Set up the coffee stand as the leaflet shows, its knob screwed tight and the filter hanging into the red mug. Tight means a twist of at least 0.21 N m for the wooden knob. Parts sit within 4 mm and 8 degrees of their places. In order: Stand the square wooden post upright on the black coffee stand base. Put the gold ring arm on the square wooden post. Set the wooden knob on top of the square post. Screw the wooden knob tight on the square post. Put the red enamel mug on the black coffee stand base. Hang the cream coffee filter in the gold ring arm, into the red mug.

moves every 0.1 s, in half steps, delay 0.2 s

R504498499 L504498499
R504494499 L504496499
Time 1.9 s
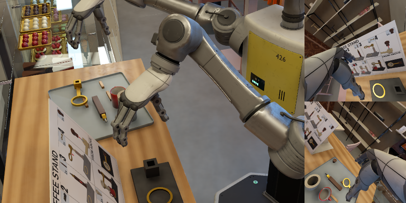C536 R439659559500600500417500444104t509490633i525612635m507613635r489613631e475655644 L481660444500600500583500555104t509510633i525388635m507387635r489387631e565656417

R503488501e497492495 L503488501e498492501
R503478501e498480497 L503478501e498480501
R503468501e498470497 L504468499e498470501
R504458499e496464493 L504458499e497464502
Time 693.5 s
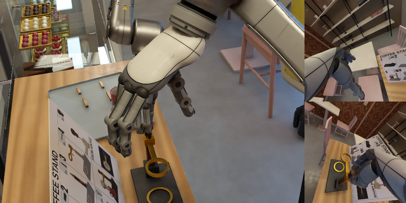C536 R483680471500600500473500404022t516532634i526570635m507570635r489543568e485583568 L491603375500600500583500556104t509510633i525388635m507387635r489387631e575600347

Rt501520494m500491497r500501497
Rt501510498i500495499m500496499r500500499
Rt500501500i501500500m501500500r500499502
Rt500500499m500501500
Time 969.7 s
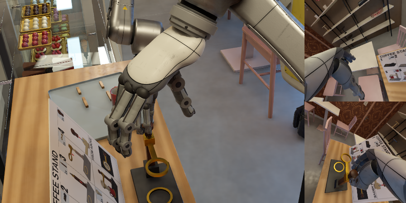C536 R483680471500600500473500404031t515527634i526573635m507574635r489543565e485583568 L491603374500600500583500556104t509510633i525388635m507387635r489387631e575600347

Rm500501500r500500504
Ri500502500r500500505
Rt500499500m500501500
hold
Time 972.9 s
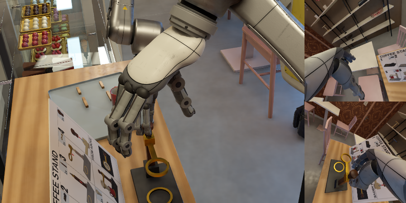C536 R483680471500600500473500404035t514525634i526576635m507577635r489543571e485583568 L491603374500600500583500556104t509510633i525388635m507387635r489387631e575600347

Rt501504500i500495500m500495500
Ri500498499m500498499
Rt501510497i499495498m499496498r500500498
Rt501517495i499493498m499493497r500500497
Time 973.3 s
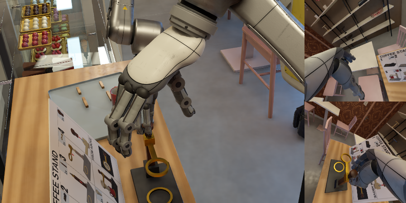C536 R483680471500600500473500404027t515529635i526572636m507571636r489543571e485583568 L491603375500600500583500556104t509510633i525388635m507387635r489387631e575600347

Rt502519494i499492498m499491497r500500497
Rt501515496i499494499m500493498r500500497
Rt501515496i499493498r500500497
Rt501515496r500500497
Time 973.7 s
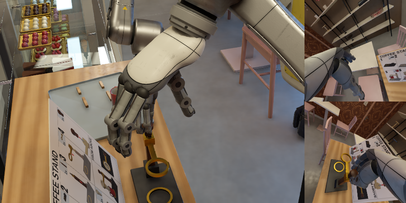C536 R483680471500600500473500404022t515531634i525570635m506570635r489543568e485583568 L491603375500600500583500556104t509510633i525388635m507387635r489387631e575600347

Rt500514496r500500497
Rt500513497i499494499m500494498r500501497
Rt500507498i500497499m500497499r500500499
Rt500501500i500500499m499500500r500500502
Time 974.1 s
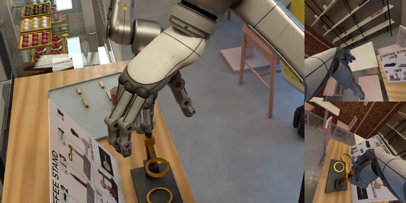C536 R483680471500600500473500404022t515531634i525569635m507569635r489544564e485583568 L491603375500600500583500556104t509510633i525388635m507387635r489387631e575600347

Rt500499500i500501500m500501500
Rm500501500
Ri500501501m501501500
Rt500499500i500501500m500502500
Rt499496500i500504500m500505500
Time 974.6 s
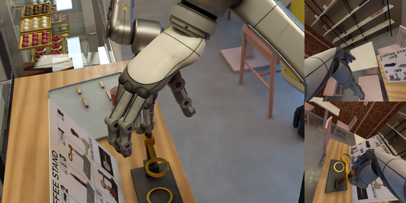C536 R483680471500600500473500404026t515529634i526571635m507571635r489544566e485583568 L491603374500600500583500556104t509510633i525388635m507387635r489387631e575600347

Rm500504500
Ri500503500m500503500r500500501
Ri500502500r500500503
Rm500501500r500500504
hold
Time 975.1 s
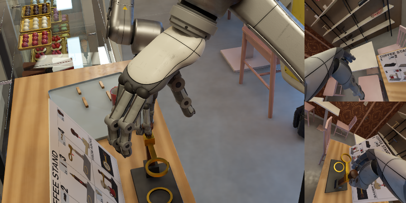C536 R483680471500600500473500404034t514525634i526575635m507576635r489544567e485583568 L491603374500600500583500556104t509510633i525388635m507387635r489387631e575600347

Ri500501500r500500502
hold
Rr500500501
hold
Rt501504500i500497500m500497500
Rt501505500i500496500m500495500
Rt501505500i500496500
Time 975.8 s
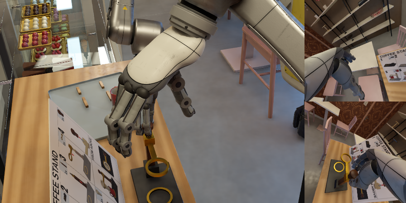C536 R483680471500600500473500404035t514525634i526576635m507576635r489544571e485583568 L491603374500600500583500556104t509510633i525388635m507387635r489387631e575600347

Rt501504500i500496500m500495500
Rt500501500i500501500m501500500
Rt500507498i500498499m500498499r500500499
Rt501515495i499494498m500494497r500500497
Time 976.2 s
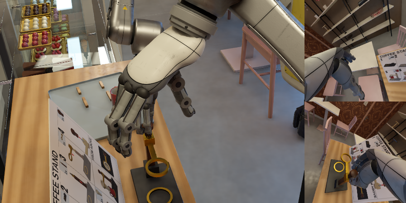C536 R483680471500600500473500404026t515529634i526572635m507571635r489544571e485583568 L491603375500600500583500556104t509510633i525388635m507387635r489387631e575600347

Rt501513497i499495499m499494498
Rt501512497i499496499r500500497
Rt501514496i499495499m500493498r500500497
Rt501514496r500500497
Rt501516496i499493499m500492498r500500497
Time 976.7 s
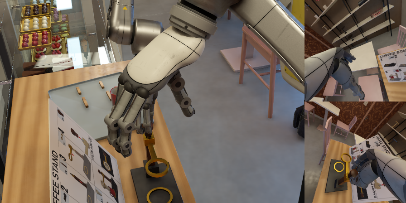C536 R483680471500600500473500404023t515532634i525570635m506570635r489544568e485583568 L491603375500600500583500556104t509510633i525388635m507387635r489387631e575600347

Rt501515496r500501497
Rt500508498i500497499m500496499r500500499
Rt500500499i500501500m500501500r500500502
Rt500500499
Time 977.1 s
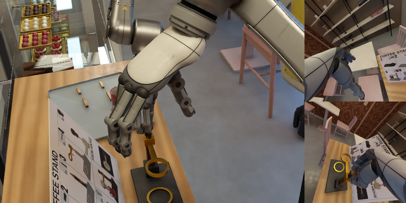C536 R483680471500600500473500404022t515531634i525570635m507570635r489544564e485583568 L491603375500600500583500556104t509510633i525388635m507387635r489387631e575600347

Rt500500499i500501500m500501500
Rt500501500i500502500m500501500
Rt500499500m500502499
Rt499497501i500504500m500504500
Rt499497500i500502500
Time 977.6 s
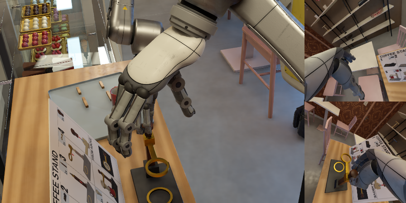C536 R483680471500600500473500404027t515529634i525572635m507572635r489544566e485583568 L491603374500600500583500556104t509510633i525388635m507387635r489387631e575600347

Rm500503500
Ri500501500r500500503
Rt500499500i500502500m500501500r500500504
Rr500500504
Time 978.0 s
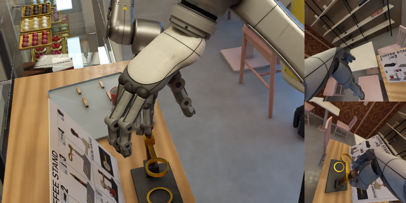C536 R483680471500600500473500404033t515526634i525574635m507576635r489544567e485583568 L491603374500600500583500556104t509510633i525388635m507387635r489387631e575600347

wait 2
Rt500503500i500498500m500497500r500500501
Rt501504500i500496500m500495500
hold
Rt501503500i500496500m500495500
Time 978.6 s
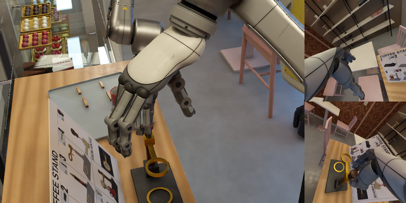C536 R483680471500600500473500404032t515527634i525575635m507575635r489544571e485583568 L491603374500600500583500556104t509510633i525388635m507387635r489387631e575600347

Rt500503500i500496500
Rt500499500i500501500m500499500
Rt500506499i500499500m500497499r500500499
Rt501513497i499496499m500494498r500500497
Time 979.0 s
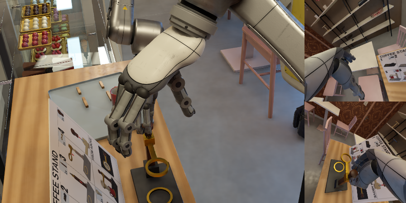C536 R483680471500600500473500404026t515529634i525571635m507571636r489544571e485583568 L491603374500600500583500556104t509510633i525388635m507387635r489387631e575600347

Rt501517495i499493498m500493497
Rt501516495r500500497
Rt501516495i499493498m499490496r500500497
Rt501515496m499491497r500500497
Rt501515496r500500497
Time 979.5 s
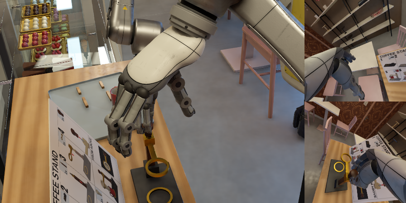C536 R483680471500600500473500404022t515532633i525570635m507570635r489544568e485583568 L491603375500600500583500556104t509510633i525388635m507387635r489387631e575600347

Rt501515496r500501497
Rt501515496r500501497
Rt500508498i500497499m500496498r500500499
Rt500501500i500501500m500499500r500499502
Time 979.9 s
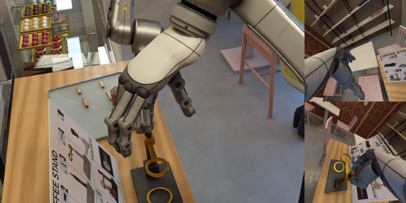C536 R483680471500600500473500404022t515531634i525569635m506569635r489544564e485583568 L491603374500600500583500556104t509510633i525388635m507387635r489387631e575600347

Rt500499500m500501500
Rm500501500
Rt500500499i500501500m500501500
Rt500499500i500502500m500501500
Rt499497500i500504500m500504500
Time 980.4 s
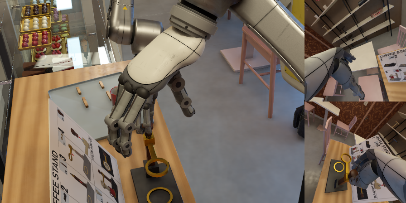C536 R483680471500600500473500404026t515529634i525571635m506571635r489544565e485583568 L491603374500600500583500556104t509510633i525388635m507387635r489387631e575600347

Rt499496500i500503500
Rt500498500r500500501
Rt500499500i500501500m500502500r500500503
Ri500502500m500502500r500500504
Ri500502501r500500504
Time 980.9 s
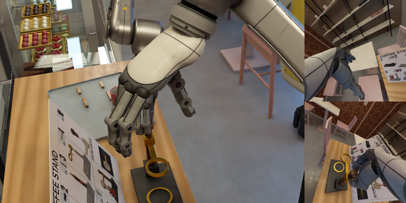C536 R483680471500600500473500404033t514526634i525574635m506575635r489544566e485583568 L491603374500600500583500556104t509510633i525388635m507387635r489387631e575600347

Rr500500503
Rt500499500
Rt500503501i500497500m500496500r500500501
Rt501504501i500494500m500495500r500500501
Rt501504500m500495500
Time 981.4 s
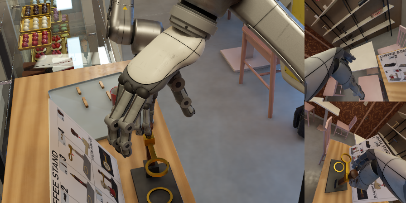C536 R483680471500600500473500404035t514525634i525576636m506577635r489544571e485583568 L491603374500600500583500556104t509510633i525388635m507387635r489387631e575600347

Rt501505500i500495500m500495500
Rt501507498i500497499m500497499r500500499
Rt501515496i500494498m500494498r500500497
Rt502523493i499490497m500491496
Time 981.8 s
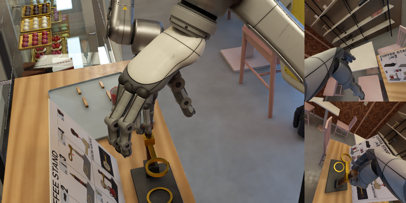C536 R483680471500600500473500404025t515529635i525570636m506571636r489544571e485583568 L491603375500600500583500556104t509510633i525388635m507387635r489387631e575600347

Rt502521493r500500497
Rt502520494m500490496r500500497
Rt501519494m500491496r500500497
Rt501517495m500491497r500500497
Rt501516495i499492497m500492497r500501497
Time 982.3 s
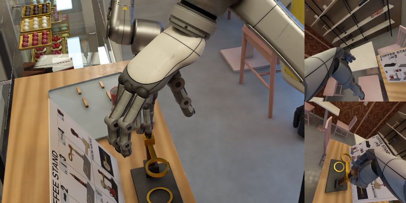C536 R483680471500600500473500404022t516532634i526569635m507570635r489544567e485583568 L491603375500600500583500556104t509510633i525388635m507387635r489387631e575600347

Rt501516496i499493498m500493498r500501497
Rt500508498i499496499m500496499r500500499
Rt500501500i500500501m499500500r500499502
Rt500499500i500501500m500501500
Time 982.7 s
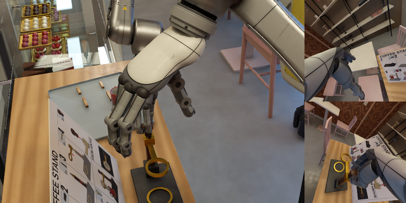C536 R483680471500600500473500404022t515532634i526569635m507570635r489545563e485583568 L491603375500600500583500556104t509510633i525388635m507387635r489387631e575600347

hold
Ri500501499m500501499
Rt500500499i500502500m500501500
Rt499496499i500505500m500505499
Rt499495499i500505500m500505500r500500503
Rt499496500i500504500r500500504
Rr500500505
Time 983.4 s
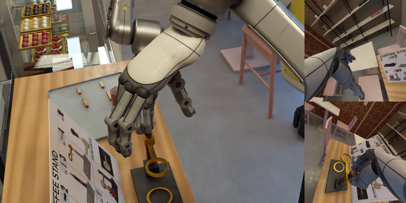C536 R483680471500600500473500404031t515527634i526574635m507574635r489544565e485583568 L491603374500600500583500556104t509510633i525388635m507387635r489387631e575600347

Rt500500501
hold
Rr500500501
hold
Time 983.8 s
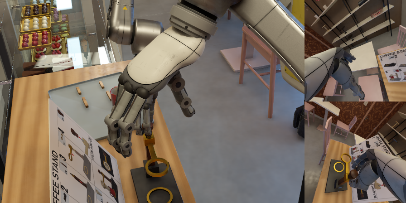C536 R483680471500600500473500404036t514525634i526576635m507576635r489543571e485583568 L491603375500600500583500556104t509510633i525388635m507387635r489387631e575600347

Rt501504500i500497500m500498500
Rt501506500i500496500m500496500
Ri500496500
Rt501505500i500496500m500496500
Rt500499500i500496501m500496501
Rt500502499i499500500m500501500
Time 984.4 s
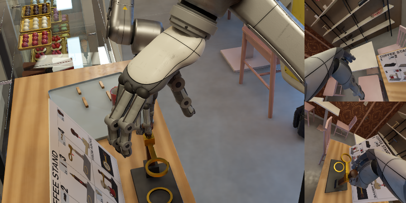C536 R483680471500600500473500404027t515529634i526572635m506573635r489543571e485583568 L491603375500600500583500556104t509510633i525388635m507387635r489387631e575600347

Rt501511497i499497499m500497499r500500498
Rt502520494i499493497m500494497r500500497
Rt502523493i499490497m500491497r500500497
Rt502522493m500491496r500500497
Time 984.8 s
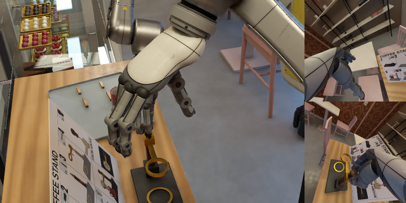C536 R483680471500600500473500404024t515531634i525570635m506571635r489543570e485583568 L491603375500600500583500556104t509510633i525388635m507387635r489387631e575600347

Rt502522493i498489497m500490496r500500497
Rt502522493r500500497
Rt502522493i498490497r500500497
Rt501511497i499495498m500495498r500500499
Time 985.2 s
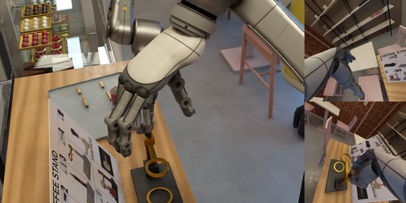C536 R483680471500600500473500404022t516532634i526569635m507570634r489543566e485583568 L491603375500600500583500556104t509510633i525388635m507387635r489387631e575600347

Rt500501500i501500500m499500500r500500502
Rt500499500i500501500m500501500
Ri500501500m500501500
Ri500501500m500501500
Rt500500499i500502500m500502500
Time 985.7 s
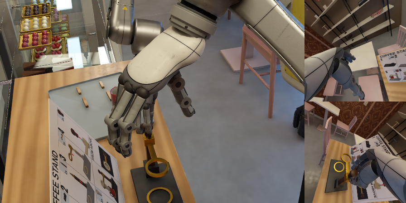C536 R483680471500600500473500404025t515530634i526571635m507571635r489543567e485583568 L491603374500600500583500556104t509510633i525388635m507387635r489387631e576600347

Rt500497499i500504500m500504500
hold
Rm500501500
Rt500498500i500502500m500501500r500500501
Rt500498501r500500503
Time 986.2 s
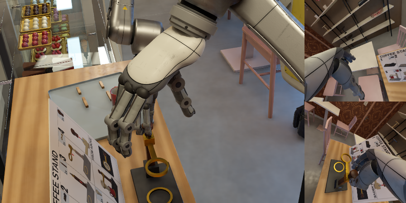C536 R483680471500600500473500404032t515527633i526575635m507575635r489543567e485583568 L491603374500600500583500556104t509510633i525388635m507387635r489387631e575600347

Rr500500503
Rr500500503
hold
Rt501503500i500498500m500498500
Rt501505500i500496500m500496500
hold
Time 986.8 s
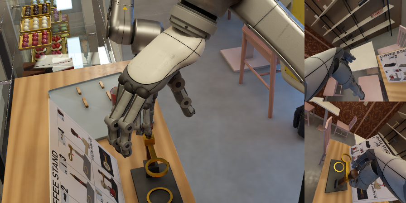C536 R483680471500600500473500404034t514525634i526576635m507576635r489543571e485583568 L491603374500600500583500556104t509510633i525388635m507387635r489387631e575600347

Rt501504500i500496500m500496500
Rt501504500i500496500m500496500
Rt500503499i500499500m500499500
Rt501512497i499497499m500496498r500500498
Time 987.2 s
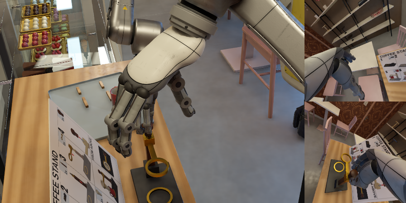C536 R483680471500600500473500404026t515529634i526571635m507571635r489543571e485583568 L491603375500600500583500556104t509510633i525388635m507387635r489387631e575600347

Rt502519494i499493498m500493497r500500497
Rt502520494m500492497r500500497
Rt501520494i499491498m500490497r500500497
Rt501516495i499493498m500492497r500500497
Rt501514496m499493498r500500497
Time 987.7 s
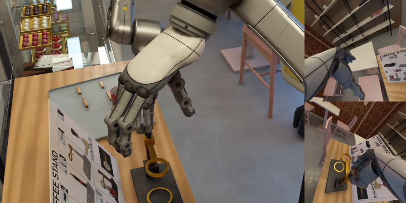C536 R483680471500600500473500404022t516532634i526570635m507571635r489543568e485583568 L491603375500600500583500556104t509510633i525388635m507387635r489387631e575600347

Rt501514496i499494498r500501497
Rt500507498i499497499m500496499r500500499
Rt500501500i500500501m501500500r500500502
Rt500499500i500501500m501501500
hold
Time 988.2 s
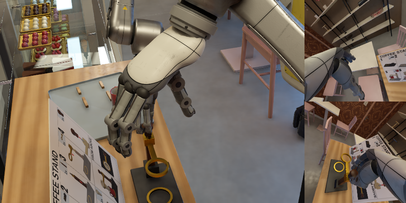C536 R483680471500600500473500404023t515531634i526570635m507570635r489544565e485583568 L491603374500600500583500556104t509510633i525388635m507387635r489387631e575600347

Ri500501500m500501500
Rt500500499i500502500m500502500
Rt500497500i500504500m500505500
Rt499496500m500504500
Rt500497500m500502500
Ri500502500r500500502
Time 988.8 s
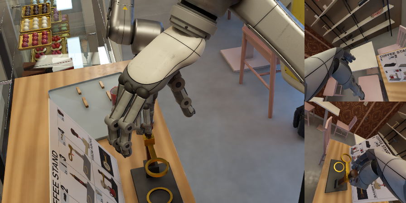C536 R483680471500600500473500404032t515527634i526574635m507576635r489544566e485583568 L491603374500600500583500556104t509510633i525388635m507387635r489387631e575600347

Rt500499500r500500503
Ri500502500m500501500r500500504
hold
hold
Rt500502500i500497500m500497500r500500501
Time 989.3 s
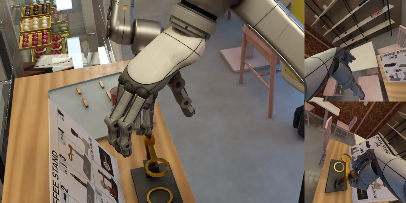C536 R483680471500600500473500404035t514525634i526576635m507576635r489544570e485583568 L491603374500600500583500556104t509510633i525388635m507387635r489387631e575600347

Rt501504500i500496500m500496500
Rm500496500
Rt500503500i500496500m500495500
Rt500503500i500496500m500496500
hold
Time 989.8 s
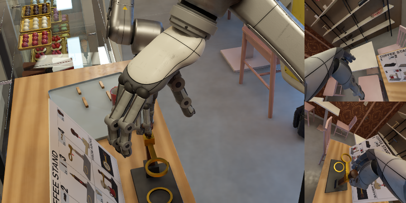C536 R483680471500600500473500404029t515528634i526573635m507573635r489544571e485583568 L491603374500600500583500556104t509510633i525388635m507387635r489387631e575600347

Ri499500500
Rt500509498i499498499m499496498r500500498
Rt501515496i499495498m499493497r500500497
Rt501516495i499493498m499492497r500500497
Rt501516495i499493498m500491497r500500497
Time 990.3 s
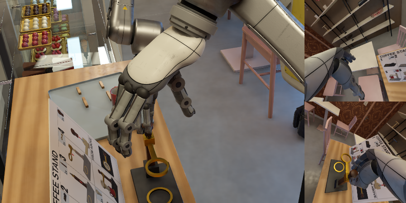C536 R483680471500600500473500404024t515530634i525570635m507570635r489544570e485583568 L491603374500600500583500556104t509510633i525388635m507387635r489387631e575600347

Rt501514496m500492497r500500497
Rt501514496r500500497
Rt500514496r500500497
Rt500514496r500501497
Rt500507498i500497499m500496499r500500499
